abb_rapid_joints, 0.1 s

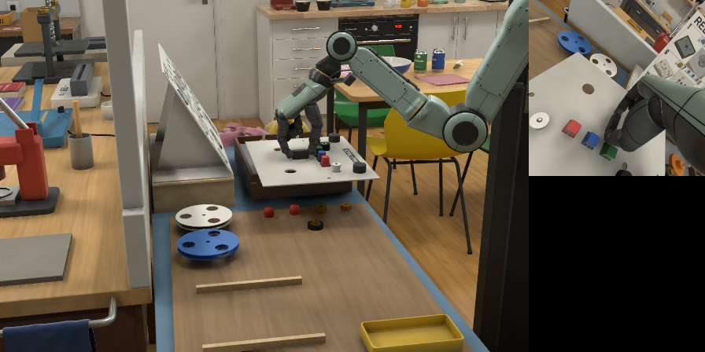R joints 76 18 111 12 -99 -18, 261 -511 145, -6 7 -100, 59 -81 -9, 19, tips 21 30 149, 20 83 149, 8 54 76, -13 51 67. Torso joints 720. Base. Camera 1725 138 656, -84 -43 -34, -45 89 -2
MoveAbsJ [76.5,17.9,111.3,11.6,-98.8,-17.7], vmax, fine, tool0;
g_MoveTo 19.2;
Set_thumb [20.9,30.1,148.7];
Set_index [19.9,82.6,149.5];
Set_middle [8.3,54.1,75.7];
Set_ring [-13.3,51.3,67.2];
Set_torso [719.6];
Set_base [0.0,0.0,0.0];

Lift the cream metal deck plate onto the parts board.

MoveAbsJ [70.2,16.3,114.4,8.7,-99.9,-12.5], vmax, fine, tool0;
g_MoveTo 4.1;
Set_thumb [23.8,64.5,136.5];
Set_index [25.7,50.8,137.5];
Set_middle [8.4,53.3,76.4];
Set_ring [-13.3,51.0,67.6];
